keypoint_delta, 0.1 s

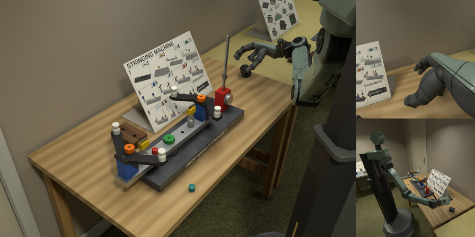R 311 773 1499, -75 63 -18, -36 -16 92, 88, tips 19 3 149, 31 110 150, 8 110 150, -13 48 80. Base. Camera 895, 0 59 81, 100 -1 0

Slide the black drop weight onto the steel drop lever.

R498495504532519494502510488t500499500i500501500m500501500r500500500 B500500500
